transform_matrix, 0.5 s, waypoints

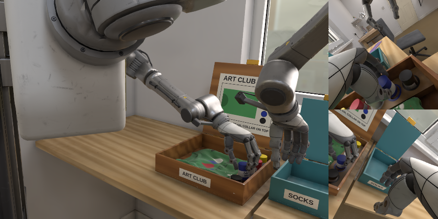R 542 -71 177, 0 0 -100, 95 30 0, 49, tips 13 18 134, 25 84 135, 7 83 135, -11 84 131. L 569 104 79, 8 -28 -96, -43 85 -29, 29, tips 15 -27 134, 25 -71 136, 6 -74 136, -11 -66 132. Base. Camera -4 -558 471, 39 89 -25, 92 -40 2
right matrix: -0.302 0.953 0.000 0.542 0.953 0.302 -0.003 -0.071 -0.003 -0.001 -1.000 0.177; gripper: 0.049; thumb: 0.013 0.018 0.134; index: 0.025 0.084 0.135; middle: 0.007 0.083 0.135; ring: -0.011 0.084 0.131
left matrix: -0.898 -0.433 0.083 0.569 -0.438 0.853 -0.283 0.104 0.051 -0.290 -0.956 0.079; gripper: 0.029; thumb: 0.015 -0.027 0.134; index: 0.025 -0.071 0.136; middle: 0.006 -0.074 0.136; ring: -0.011 -0.066 0.132
base: 0.000 0.000 0.000

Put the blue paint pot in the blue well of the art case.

left matrix: -0.898 -0.433 0.084 0.568 -0.438 0.853 -0.283 0.101 0.051 -0.291 -0.955 0.076; gripper: 0.015; thumb: 0.014 -0.031 0.133; index: 0.025 -0.069 0.135; middle: 0.006 -0.071 0.135; ring: -0.011 -0.067 0.132
